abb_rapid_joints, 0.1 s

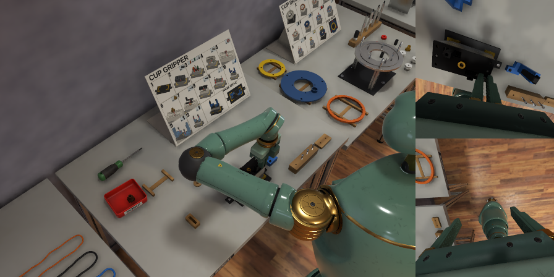R joints 143 84 -113 131 -119 129 -128, 330 -360 233, 0 0 -100, -77 -64 0, 110. L joints 102 52 -100 123 -123 100 76, 409 210 98, 0 0 -100, 58 -82 0, 8. Torso joints 305. Base. Camera -325 598 1184, 63 -17 -76, -26 -97 0
T_ROB_R: MoveAbsJ [143.0,83.9,-113.1,131.1,-118.8,129.3,-128.3], vmax, fine, tool0;
T_ROB_R: g_MoveTo 110.0;
T_ROB_L: MoveAbsJ [102.0,52.1,-99.7,123.0,-122.8,99.8,75.6], vmax, fine, tool0;
T_ROB_L: g_MoveTo 7.9;
Set_torso [305.1];
Set_base [0.0,0.0,0.0];

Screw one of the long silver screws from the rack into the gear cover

T_ROB_R: MoveAbsJ [143.2,83.9,-113.0,131.0,-118.8,129.5,-128.5], vmax, fine, tool0;
T_ROB_L: MoveAbsJ [105.9,51.7,-104.2,123.3,-120.1,96.5,49.7], vmax, fine, tool0;
T_ROB_L: g_MoveTo 0.0;
Set_torso [304.1];
Set_base [-0.1,0.1,0.0];
